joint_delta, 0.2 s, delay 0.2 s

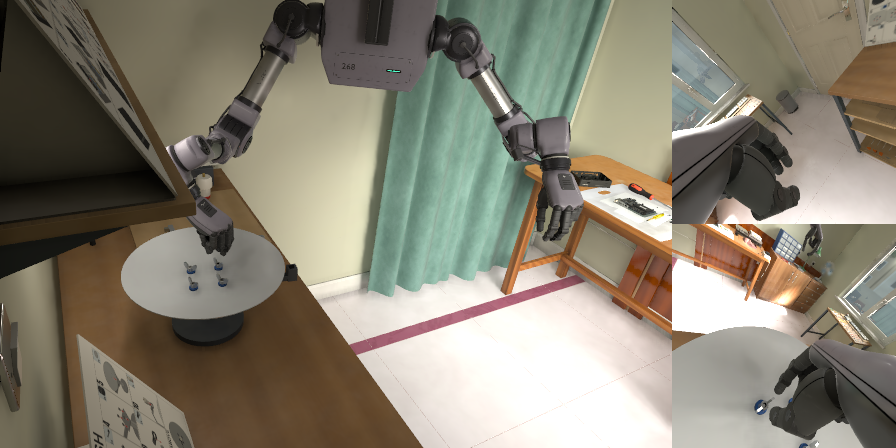R joints 21 23 87 58 -99 -70, 500 -329 190, -1 -2 -100, 21 98 -3, 6, tips 15 32 124, 22 62 126, 5 44 74, -11 40 66, -27 38 60. L joints -1 43 124 27 -82 33, 461 419 307, 0 0 -100, -98 -20 0, 23, tips 15 -28 124, 22 -66 125, 5 -65 125, -11 -40 66, -27 -38 60. Torso joints 630. Base. Camera 1473 -64 857, -87 1 -50, -5 99 9

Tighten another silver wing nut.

R561470406495396310500t500500500i501500499m500500500r500500500l500500499 L500501500501500501501t500500500i500500500m500500500r500500500l500500500
